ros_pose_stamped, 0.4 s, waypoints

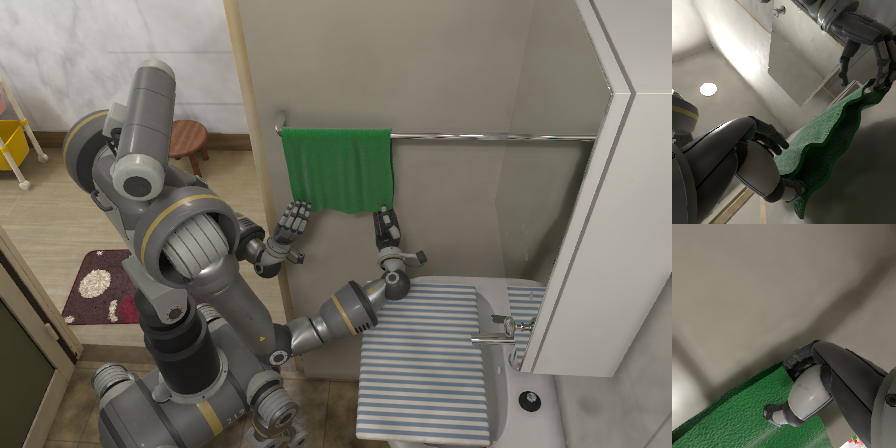R 566 -223 1041, 26 67 69, 62 43 -65, 44, tips 13 12 104, 18 68 105, 3 68 105, -10 68 102, -23 69 92. L 422 -78 1040, 75 28 60, 23 74 -63, 44, tips 13 -11 104, 18 -68 105, 3 -68 105, -10 -68 102, -23 -70 92. Camera -150 -969 2064, 42 55 -72, 76 -64 -5
right_pose: {position: {x: 0.5658, y: -0.2234, z: 1.0409}, orientation: {x: -0.392, y: -0.014, z: -0.361, w: 0.846}}
right_gripper: {position: 0.0437}
right_thumb: {thumb_x: 0.0127, thumb_y: 0.0116, thumb_z: 0.1044}
right_index: {index_x: 0.0176, index_y: 0.0677, index_z: 0.1053}
right_middle: {middle_x: 0.0034, middle_y: 0.0680, middle_z: 0.1050}
right_ring: {ring_x: -0.0104, ring_y: 0.0680, ring_z: 0.1023}
right_little: {little_x: -0.0231, little_y: 0.0694, little_z: 0.0917}
left_pose: {position: {x: 0.4225, y: -0.0778, z: 1.0399}, orientation: {x: -0.265, y: 0.360, z: -0.244, w: 0.861}}
left_gripper: {position: 0.0440}
left_thumb: {thumb_x: 0.0127, thumb_y: -0.0111, thumb_z: 0.1044}
left_index: {index_x: 0.0176, index_y: -0.0677, index_z: 0.1053}
left_middle: {middle_x: 0.0035, middle_y: -0.0677, middle_z: 0.1051}
left_ring: {ring_x: -0.0104, ring_y: -0.0678, ring_z: 0.1022}
left_little: {little_x: -0.0232, little_y: -0.0699, little_z: 0.0915}

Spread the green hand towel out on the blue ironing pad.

right_pose: {position: {x: 0.5658, y: -0.2232, z: 1.0441}, orientation: {x: -0.392, y: -0.014, z: -0.361, w: 0.846}}
right_gripper: {position: 0.0440}
right_thumb: {thumb_x: 0.0121, thumb_y: 0.0107, thumb_z: 0.1040}
right_index: {index_x: 0.0176, index_y: 0.0680, index_z: 0.1051}
right_middle: {middle_x: 0.0034, middle_y: 0.0673, middle_z: 0.1048}
right_ring: {ring_x: -0.0104, ring_y: 0.0678, ring_z: 0.1023}
left_pose: {position: {x: 0.4220, y: -0.0780, z: 1.0430}, orientation: {x: -0.265, y: 0.360, z: -0.244, w: 0.861}}
left_gripper: {position: 0.0438}
left_thumb: {thumb_x: 0.0122, thumb_y: -0.0115, thumb_z: 0.1046}
left_index: {index_x: 0.0176, index_y: -0.0680, index_z: 0.1051}
left_middle: {middle_x: 0.0035, middle_y: -0.0676, middle_z: 0.1051}
left_ring: {ring_x: -0.0104, ring_y: -0.0677, ring_z: 0.1022}
left_little: {little_x: -0.0233, little_y: -0.0699, little_z: 0.0915}
